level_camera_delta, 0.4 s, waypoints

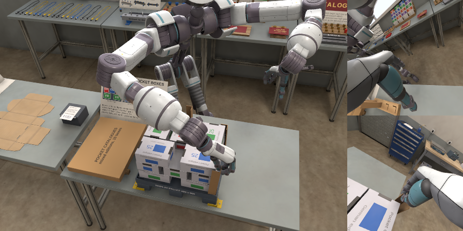R 149 1033 804, -1 100 8, 96 3 -28, 0, tips 22 50 153, 29 66 155, 6 67 154. L 478 1004 1288, -7 100 -4, 21 -3 -98, 119, tips 22 14 152, 30 -130 153, 6 -130 155. Base. Camera 2035, -3 67 74, 100 5 0

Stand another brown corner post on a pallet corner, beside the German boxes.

R496501507497500499500t506531485i499476489m501490494 L500500499t500500500i500501500m500500500
